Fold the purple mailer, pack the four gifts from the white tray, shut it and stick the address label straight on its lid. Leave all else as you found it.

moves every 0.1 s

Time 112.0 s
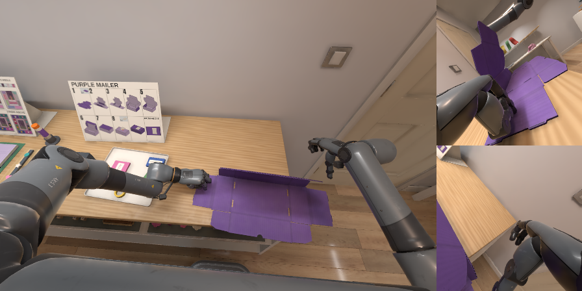C554 R598655346493600497480502598096t519470614i527581605m506585611r484579606e600608234 L488688334547588504412547496000t523456581i523460621m506456575r487460567e412589297

R533503503501497500500
R533503503501497500500
R530504503500498500500
R519502503
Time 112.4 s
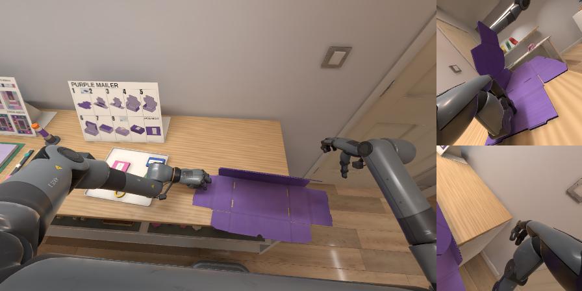C554 R612656347493600497477501597096t519470614i527581605m506585611r484579606e604604237 L488688334547588504412547496000t523456581i523460620m506456575r487460567e412589297

R506501502
Li500505497
hold
hold
Rt500501500i500503506m500496499r500499500
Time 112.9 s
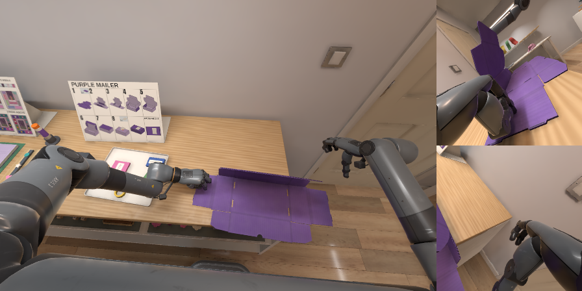C554 R612656348493600497477501597096t519470614i527581605m506585611r484579606e604604238 L488688334547588504412547496000t523456581i523460620m506456575r487460567e412589297

Rt499506503i501510516m500482493r501489497
Rt498513506i501519518m500468483r502473485
Rt498515507i502519511m500468473r503466473
Rt499511505m500478474r502475469
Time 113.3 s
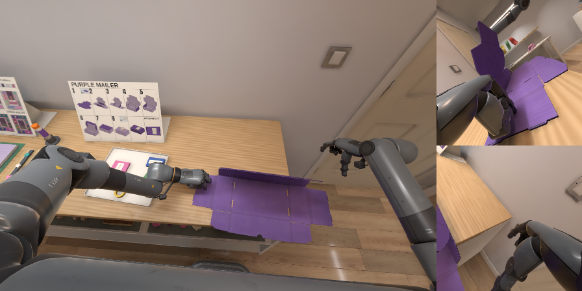C554 R612656347493600497477501597084t518478618i528598623m506559599r486559596e604604238 L488688334547588504412547496000t523456581i523460620m506456575r487460567e412589297

Rt499506503i500504500
Rm500497492
Rm500499496r500499495
R500501498500499500500t500504502i500497501r500499496 L497506499
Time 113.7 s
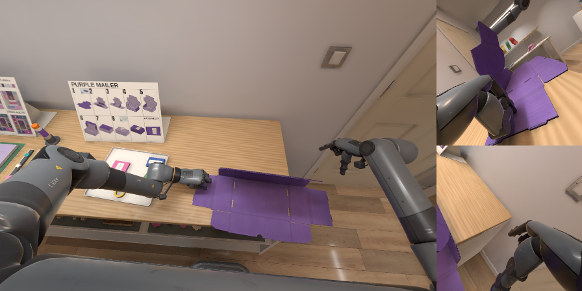C554 R612656347493600497477501597072t517487622i529606624m506545576r487541570e604604238 L488688334547588504412547496000t523456581i523460620m506456575r487460567e412589297

R503503482502496501500t500510502i499492501 L497504499i500506497
R506504465504493502500t500512501i499489501 L498500499
R508505456505491502500t500511500i499488500 L498497499
R508506455506491502500t500511495i499488494 L499494499
